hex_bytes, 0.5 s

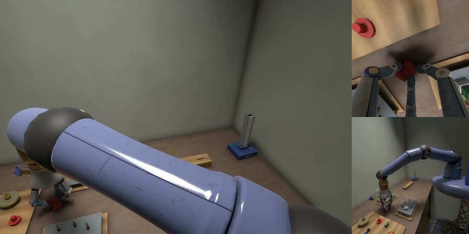R -387 561 422, 0 100 0, 56 0 83, 27, tips 0 -28 146, 16 12 145, -13 10 143. Base. Camera 586, 1 50 87, 100 -2 0

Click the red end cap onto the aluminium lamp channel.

7FE7F8605800800800E938007FD8008008008007E67ED808800800800
